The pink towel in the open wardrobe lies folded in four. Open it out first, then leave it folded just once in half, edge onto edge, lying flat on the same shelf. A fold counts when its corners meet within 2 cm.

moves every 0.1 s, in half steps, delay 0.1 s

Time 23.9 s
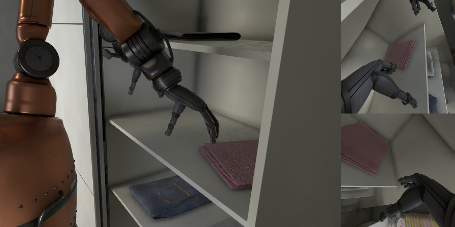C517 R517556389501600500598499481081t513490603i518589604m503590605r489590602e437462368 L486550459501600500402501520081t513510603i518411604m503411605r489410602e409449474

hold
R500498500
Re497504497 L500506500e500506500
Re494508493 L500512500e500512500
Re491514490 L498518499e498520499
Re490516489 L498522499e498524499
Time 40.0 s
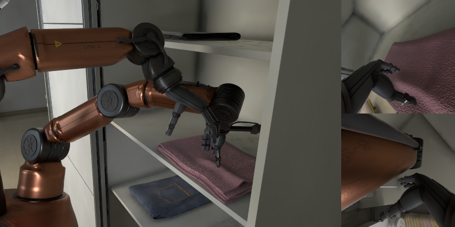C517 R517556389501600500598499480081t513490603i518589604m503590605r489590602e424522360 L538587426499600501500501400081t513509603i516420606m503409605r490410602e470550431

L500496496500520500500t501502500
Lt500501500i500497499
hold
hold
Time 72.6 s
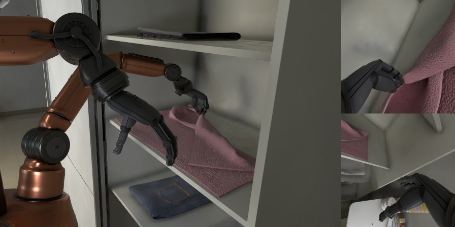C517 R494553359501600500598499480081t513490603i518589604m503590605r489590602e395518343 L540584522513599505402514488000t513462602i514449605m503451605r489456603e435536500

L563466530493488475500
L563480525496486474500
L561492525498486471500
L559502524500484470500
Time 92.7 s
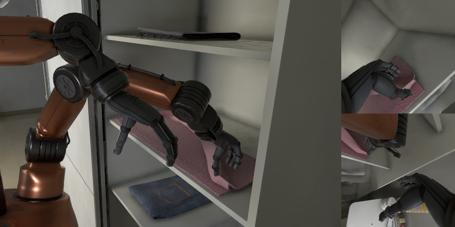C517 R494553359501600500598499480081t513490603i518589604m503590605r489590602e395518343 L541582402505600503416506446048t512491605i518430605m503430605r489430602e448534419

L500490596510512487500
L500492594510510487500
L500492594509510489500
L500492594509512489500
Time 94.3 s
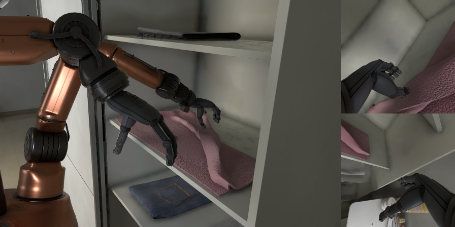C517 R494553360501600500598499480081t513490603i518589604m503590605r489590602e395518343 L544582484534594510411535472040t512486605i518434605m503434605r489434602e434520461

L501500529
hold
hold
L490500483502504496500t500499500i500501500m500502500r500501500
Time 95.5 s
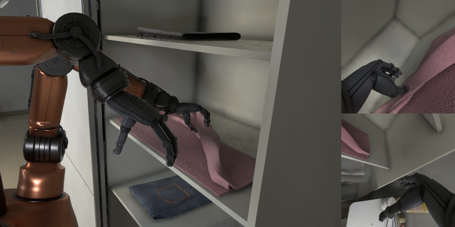C517 R494553359501600500598499480081t513490603i518589604m503590605r489590602e395518343 L532581467551586507415551489028t513479604i518440605m504438605r489438602e429519433

L480526456503512484500e510530432
L493542477501510483500e541538450
L506546496498506484500
L518534504
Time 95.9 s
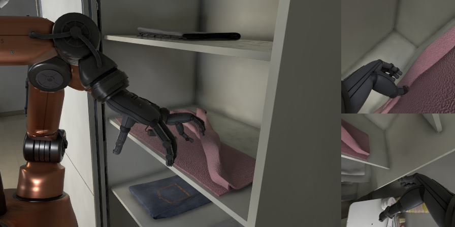C517 R494553359501600500598499480081t513490603i518589604m503590605r489590602e395518343 L529587459562578504422562496030t513482604i518439605m504439605r489438602e431526417

L527518503500502496500
L530508500
L524504500
L513502499
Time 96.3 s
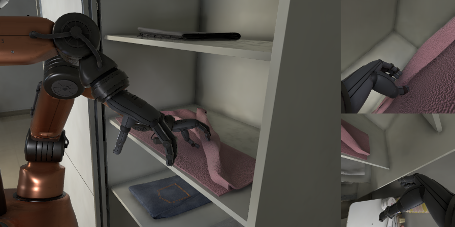C517 R494553359501600500598499480081t513490603i518589604m503590605r489590602e395517343 L535591459565576503424565497030t513482604i518439605m504439605r489438602e440530416

hold
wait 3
Lt500498500i500502500r500507500
Lt501488498i500507499m500503500
Lt500496500i500503500m500501500
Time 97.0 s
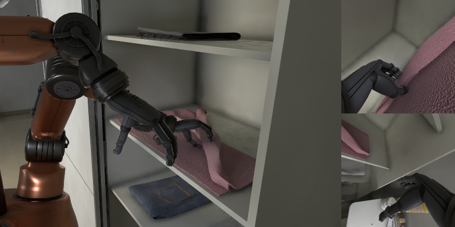C517 R494553359501600500598499480081t513490603i518589604m503590605r489590602e395517343 L536591459565576503424565496030t513482604i518440605m504439605r489440602e441531417

Lt501486496i499509498m500505499r500503500
Lt500502501i499500500m500501500r500503500
Lt501491497i500506498m500504499
Lt502482493i500511496m500506498r500502500
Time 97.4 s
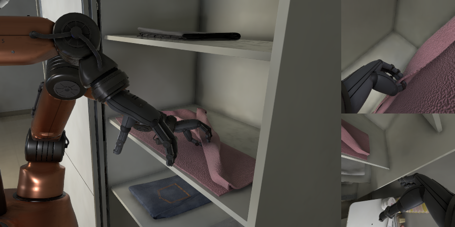C517 R494553359501600500598499480081t513490603i518589604m503590605r489590602e395517343 L536591459565576503424565496013t513471602i517447604m504443605r489446602e441531417

Lt502477490i500514496m500508498r500502500
Lt502482491i500511496m500507498
Lt502482491i499513496m500506499r500503500
Lt502481491i499514495r500503500
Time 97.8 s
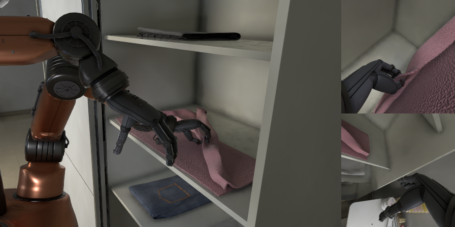C517 R494553359501600500598499480081t513490603i518589604m503590605r489590602e395517343 L536591459565576503424565496001t514464601i518450604m504450603r489449602e441531417

Lt502480490i499515495m500505499r500503500
Lt503479489i500516494m500506498r500503500
Lt503478489i499517494r500503500
Lt502478488i498517493m501506498r500503500
Lt502477488i498518493m501506498
L496492500500498504500i502519492r500502500
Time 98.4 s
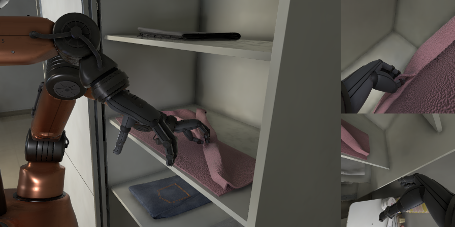C517 R494553359501600500598499480081t513490603i518589604m503590605r489590602e395517343 L536591459565576503424565496000t513464602i515450605m503452603r489454603e441531417

L489478500500494511500m500507497
L484466497499492517500t505476487i503519492r500502499
L480464496498490519500
L483470499498492514500
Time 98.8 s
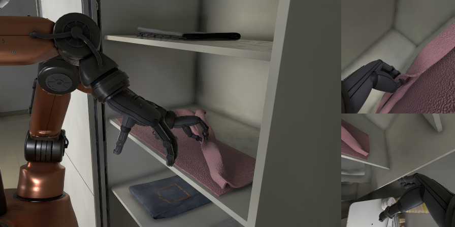C517 R494553359501600500598499480081t513490603i518589604m503590605r489590602e395517343 L534588459559581505420559494000t513464602i516451605m503453604r489455603e434527419

L491484500499496508500i499520491r500501500
Lm501506497
R500500500
Lt502475486
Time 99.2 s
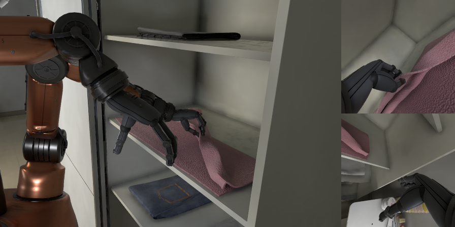C517 R494553360501600500598499480081t513490603i518589604m503590605r489590602e395517343 L531584459553585506416553490000t515464602i520451605m504453604r489456602e427522423

hold
Li496519492m500507497
Lr500501500
hold
Lr500502500
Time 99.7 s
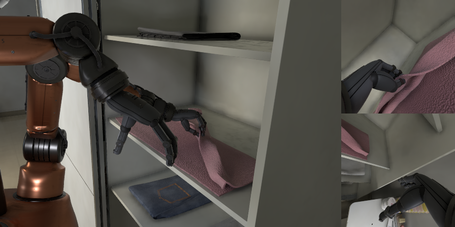C517 R494553359501600500598499480081t513490603i518589604m503590605r489590602e395517343 L531584459553585506416553490000t514464603i520452606m504454604r489457602e427522423

Lt503474486i497519491m500507497
L498498499500498500500
L482498490499490506500
L465498480498482514500t504474485i500520490
L453498477496476518500m500507496
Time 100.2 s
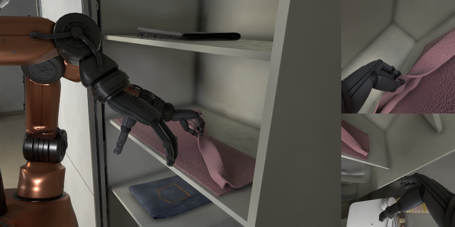C517 R494553360501600500598499480081t513490603i518589604m503590605r489590602e395517343 L529584458550586508415550486000t513463603i516452606m504454604r489458603e426522422

L452500479496474520500
L455504478496474520500i500521491m500507497
L455508478495476517500
L453514477495478515500
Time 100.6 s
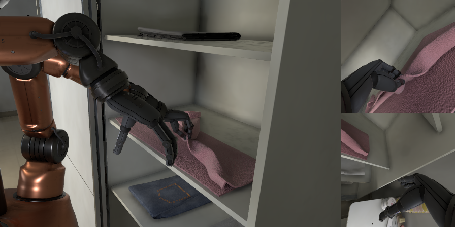C517 R494553360501600500598499480081t513490603i518589604m503590605r489590602e395517343 L518585453535593512413537468000t513464603i517452606m504454604r489458603e414520422

L452520479496478514500t504473485m500508496r500502500
L454524480494478513500
L458524482494480513500e478500499
L472516488496488509500
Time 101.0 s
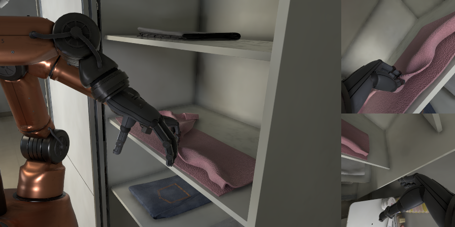C517 R494553359501600500598499480081t513490603i518589604m503590605r489590602e395517343 L508590448524596513416527453000t513464603i518453606m503455604r489458603e407520420

Li498521490
L498500499t504472484
hold
hold
hold
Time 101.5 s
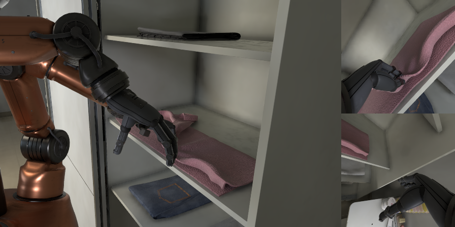C517 R494553359501600500598499480081t513490603i518589604m503590605r489590602e395518343 L505591447521597513417524450000t513464603i518453606m503455605r489459603e405520420

L500500500500498500500
L497504503499498502500
L492512509496498505500
L489514510496500505500t503475486i498519491m501507496r501500499
L489506504t502487494i499511495m501503498r500497499
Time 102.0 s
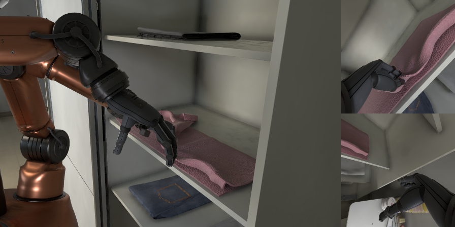C517 R494553359501600500598499480081t513490603i518589604m503590605r489590602e395518343 L505592448519597512417522449000t513464603i518453606m503455605r489459603e406520421

L492500499t500502500i499502498m501498500r500493500
Lt500507501i499498499m501496500r500493500e498496510
Lt499508501m500497500r501494500e501492518
Lt500511501i499495500m500494500r500493500
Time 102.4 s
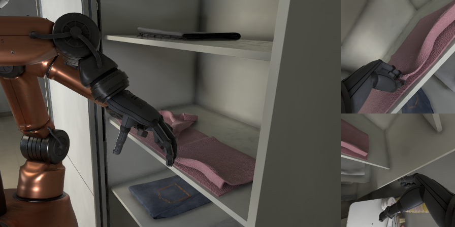C517 R493553359501600500598499480081t513490603i518589604m503590605r489590602e395518343 L503593448518598511417521449001t513465603i518451606m503452605r489454602e405519423

L497498497t500507500r500495500
L495498496t500503500i500497500m500497500e494498508
Le497494516
Lt500499500e501494522
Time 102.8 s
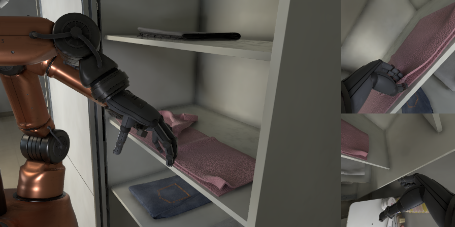C517 R494553359501600500598499480081t513490603i518589604m503590605r489590602e395517343 L503593448518598511417521449016t513476604i517447605m503446605r489447602e404518425

L498500499t500503500i500496500m500496500r500496500
L495500496
L493498495t500507500i500493500m500493500r500493500
L493498497
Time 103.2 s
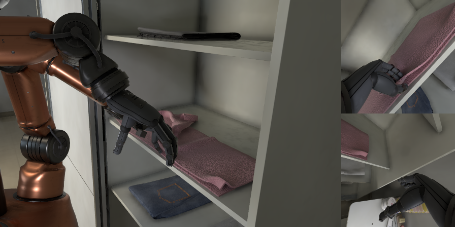C517 R494553359501600500598499480081t513490603i518589604m503590605r489590602e395518343 L502593448518598511417521449021t512477604i517444605m503444605r489444602e404518428

L491494496
L485478494
L486462496
L493450506
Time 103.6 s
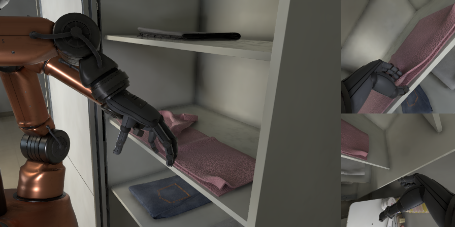C517 R494553359501600500598499480081t513490603i518589604m503590605r489590602e395518343 L500591447518598511417521449031t512482604i517439605m503439605r489439602e401517429

L504452526501496498500t500501500i500499500m500499500r500499500
L516468553504490495500
L524482576508484492500t500502500i500498500m500498500r500498500
L526492586509482493500e535502480
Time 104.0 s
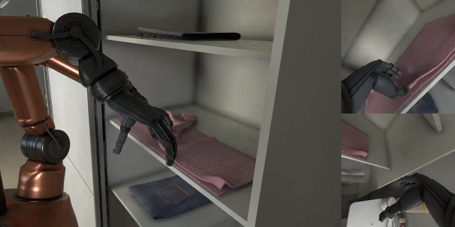C517 R493553360501600500598499480081t513490603i518589604m503590605r489590602e395518343 L501582452519597513419523446032t512483604i518438605m503438605r489438602e398516435

L526494590509482493500t500503500i500498500m500498500r500498500e543502482
L528494591508484491500e550504476
L526494590508484491500t500502500i500498500m500498500r500498500e555508474
L527496588509484493500e560510478
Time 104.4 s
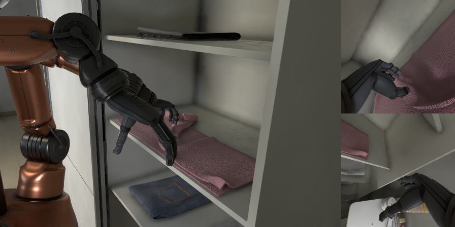C517 R494553360501600500598499480081t513490603i518589604m503590605r489590602e395517343 L507580472522595522428531438037t512485604i518436605m503436605r489436602e407516431

L526496590509490495500
L526498590505500498500
L525498592504508502500
L527500593502510505500
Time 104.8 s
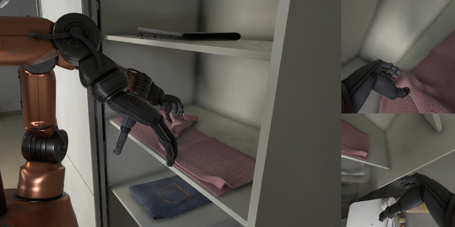C517 R494553359501600500598499480081t513490603i518589604m503590605r489590602e395517343 L512580491524593528433537435039t512486604i518435605m503434605r489435602e420518431

L527500593502510505500
L527500593503512503500
L526500590503512503500e513502610
L525500583500510504500e502508615
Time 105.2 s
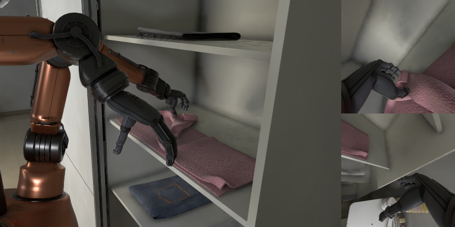C517 R494553360501600500598499480081t513490603i518589604m503590605r489590602e395517343 L518580511522593528427535441039t512486604i518435605m503434605r489435602e427516449

L521500577501508503500e502514601
L512498547502506501500e500510559
L505496518e499504522
Le502500501
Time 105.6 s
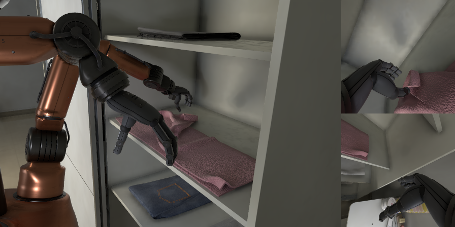C517 R494553360501600500598499480081t513490603i518589604m503590605r489590602e395517343 L522580527522594527423534446039t512486604i518435605m503434605r489435602e427519470

hold
Lt501499500i500502500m500502500r500502500
L499504502502498494500t501494500i500503500m500501500
L496504498505496489500t500499500i500501500m500502500
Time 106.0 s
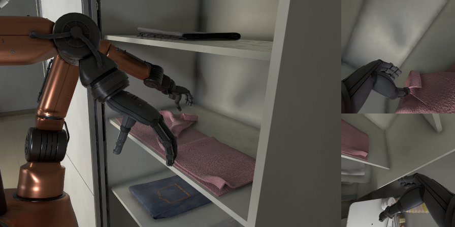C517 R494553360501600500598499480081t513490603i518589604m503590605r489590602e395517343 L523580527522594527423534447038t512486604i518435605m503435605r489435602e427519470

L494506493506496487500t500492499i500504500m500502500
L494506493507496483500t500501500i500500501m500499500r500502500e605548343
L493510495510496478500t500493499i500504500m500501500e620580345
L498514495511498474500t500501500i500501500e605592384
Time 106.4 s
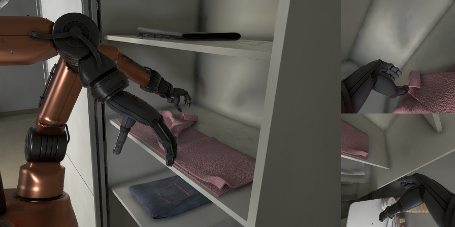C517 R493553359501600500598499480081t513490603i518589604m503590605r489590602e395517343 L522581526530590532428543446030t513481604i518438605m503437605r489437602e442522446

L500524500511504474500t500502501m500503501
L502532505508508477500i500499500m500502500
L509528510505508485500
L512518512
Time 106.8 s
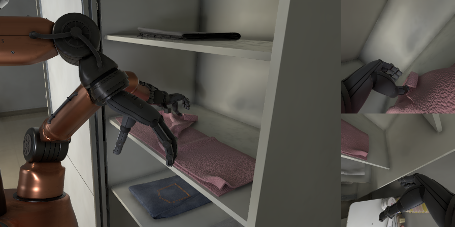C517 R494553360501600500598499480081t513490603i518589604m503590605r489590602e395518343 L522586526546581537436559451031t513482605i518439605m503438605r489438602e461539430

L515512511499502497500
L515508511
L510504507
hold
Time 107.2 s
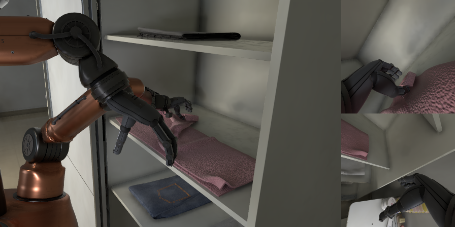C517 R493553359501600500598499480081t513490603i518589604m503590605r489590602e395518343 L525589529550579537437562453031t513483605i518439605m503439605r489438602e465543434

L500498500
hold
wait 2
L496504498
L496510500
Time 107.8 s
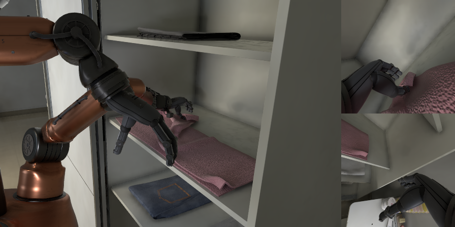C517 R494553360501600500598499480081t513490603i518589604m503590605r489590602e395518343 L526589529549579537437562452031t513483605i518439605m503439605r489438602e465543434

L502510505
L509506510
L512502512
L514500513
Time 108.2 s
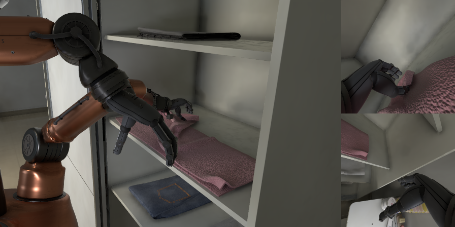C517 R494553359501600500598499480081t513490603i518589604m503590605r489590602e395518343 L526591530549579537437562452031t513483605i518439605m503439605r489438602e466544435

L509500508
Lt500500499
hold
hold
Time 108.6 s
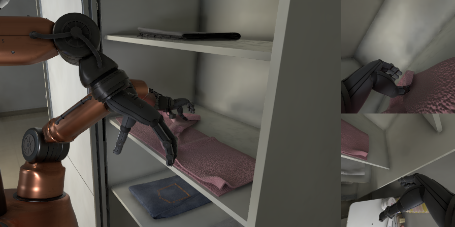C517 R494553359501600500598499480081t513490603i518589604m503590605r489590602e395518343 L528591532549579537437561452031t513483604i518439605m503439605r489438602e467544437

hold
hold
L502502501493506510500t500500501e488480519
L506502502486510522500
L506502502482512527500
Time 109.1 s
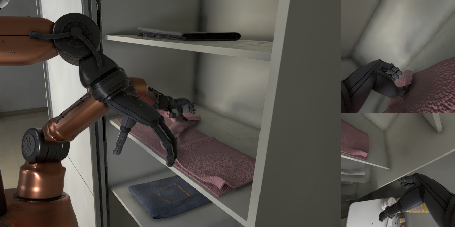C517 R494554359501600500598499480081t513490603i518589604m503590605r489590602e395518343 L528591532546582533433557452031t513482604i518439605m503439605r489438602e466543438

L506502501482512527500e456448561
L506502501484512526500
L507500503484510526500t500501500
L507500503486510527500
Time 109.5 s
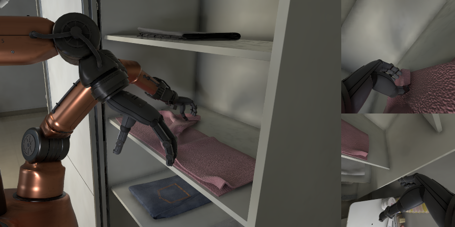C517 R494553359501600500598499480081t513490603i518589604m503590605r489590602e395517343 L529592531531593518420536453030t512482605i518439605m503439605r489438602e458532451

L507504503485510529500
L506506502485508530500
L504508502485506529500
L502506501490504518500
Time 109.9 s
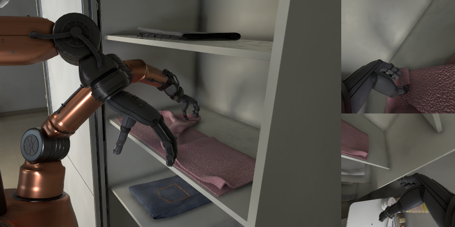C517 R494553359501600500598499480081t513490603i518589604m503590605r489590602e395517343 L530593532512599506411513456031t512482605i518439605m503439605r489438602e461536456

L500502500
hold
hold
L500502500
Lt500499500i500501500m500501500r500505500
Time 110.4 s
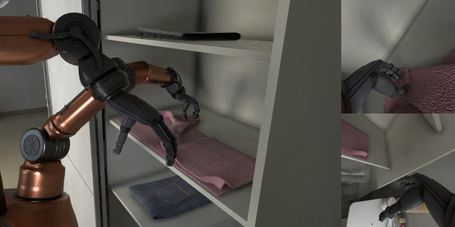C517 R494553359501600500598499480081t513490603i518589604m503590605r489590602e395517343 L530593532507600503410507456031t512482605i518439605m503439605r489438602e464539458

L500502500t501487497i500507498m500503499r500506500
Lt502475492i500514496m500506498
Lt503469488i499517495m500509498r500503500
Li499513496m500508498r500503500
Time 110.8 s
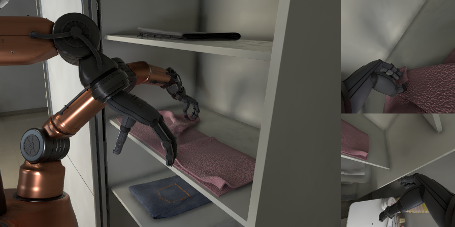C517 R494553359501600500598499480081t513490603i518589604m503590605r489590602e395517343 L530594531507600503410507457015t513472602i518445604m503442604r489443602e464539458

Lt502486494i500511497m500506499r500504500
Lt502486494i500512497m500505499r500504500
Lt502485493i500513496m500506499r500504500
Lt503484491i499514495m501507498r500504500
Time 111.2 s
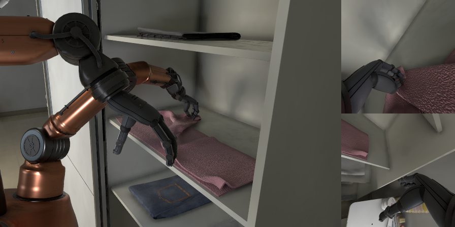C517 R494553359501600500598499480081t513490603i518589604m503590605r489590602e395517343 L530594532507600503410507457000t514461600i518450604m503448603r489448602e464539458

Lt503483491i499515495m501507498r500504500
Lt503482490i499515494m500507497
Li499515494m500507497r500502500
Lt503481490i499516494m500508498r500502500
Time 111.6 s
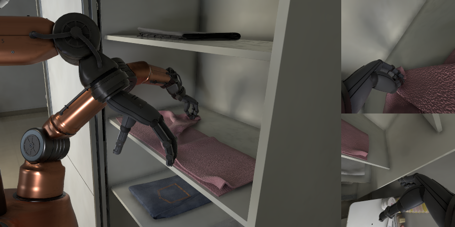C517 R494553359501600500598499480081t513490603i518589604m503590605r489590602e395517343 L530594531507600503410507457000t513462601i517451604m503450604r489452602e464539458

hold
L497498501501500498500i501516493m501508497
L494484499507498488500t504479489i501517493m501508497r500502500
L488466497512494477500
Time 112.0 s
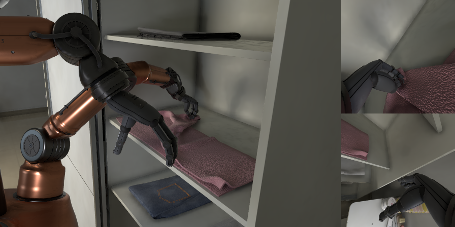C517 R494553359501600500598499480081t513490603i518589604m503590605r489590602e395517343 L530593532508600504410509457000t513462601i516451605m503451604r489454602e464538458

L485456494515494471500
L485460495514494473500t505479488i503518492m501509496
L489478500509494484500r500501500
L496492500t504479488
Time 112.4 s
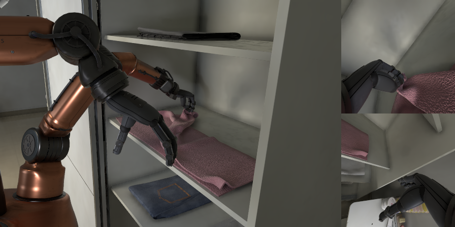C517 R493553359501600500598499480081t513490603i518589604m503590605r489590602e395517343 L528585531527595514416530455000t513459600i519457603m503450605r489456602e453529455

Lt503483490i496508496
Lm501510496
hold
Li500509495
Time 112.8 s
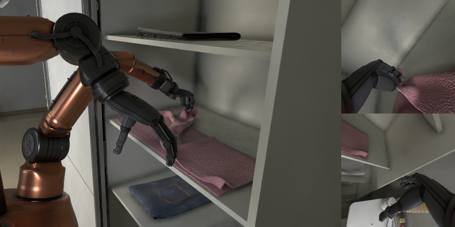C517 R494553360501600500598499480081t513490603i518589604m503590605r489590602e395517343 L528585531527595515417531454000t511455599i516459602m503450605r489456602e452528454

Li500510495r500501500
Lm501511495
Li497508496
Li497505498m500513494
